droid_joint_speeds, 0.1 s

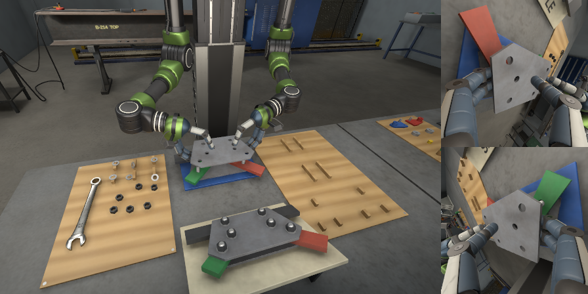R joints 33 -7 90 81 -103 81, 423 -208 97, 22 64 -73, -23 -70 -68, 55, tips 0 -37 146, 12 36 147, -12 36 147. L joints -19 -12 94 86 -53 86, 421 -68 93, 20 -64 -74, 23 -71 67, 55, tips 0 37 146, 12 -36 147, -12 -35 147. Torso joints 783. Base. Camera 927 -317 537, -73 25 -63, 29 96 4

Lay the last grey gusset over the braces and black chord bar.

[0.00, 0.00, 0.00, 0.00, 0.00, 0.00, 0.59, 0.000, 0.000, 0.000, 0.000, 0.000, 0.000, 0.000, 0.000, 0.000, 0.00, 0.00, 0.00, 0.00, 0.00, 0.00, 0.60, 0.000, 0.000, 0.000, 0.000, -0.014, 0.001, 0.000, 0.000, 0.000, 0.000, 0.000, 0.000, 0.00]
